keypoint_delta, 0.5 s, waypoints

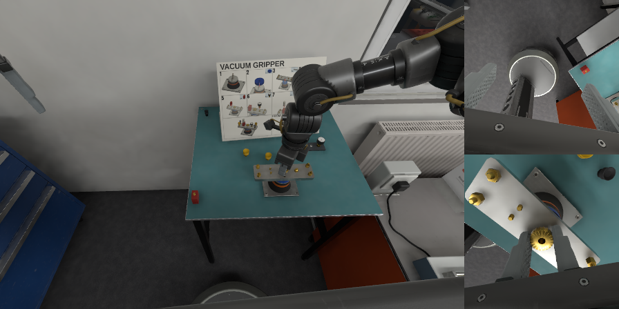R 166 528 372, 0 100 0, 52 0 85, 27. L -368 208 234, 0 100 0, 74 0 67, 110. Base. Camera 628, 0 78 63, 100 0 0

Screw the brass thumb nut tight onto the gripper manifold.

R500500499505500542496501459 L500500499 B500500500
